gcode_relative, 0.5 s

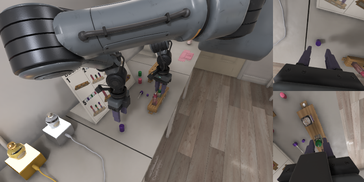R 240 -50 876, 0 0 -100, -98 22 0, 30. L 323 246 913, 0 0 -100, 1 -100 0, 46. Camera 46 624 1440, 35 -68 -64, -89 -46 0

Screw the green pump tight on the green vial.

T1 G91 G1 X-0.5 Y-0.3 Z-1.0 A-0.1 B0.0 C58.3 S29.8
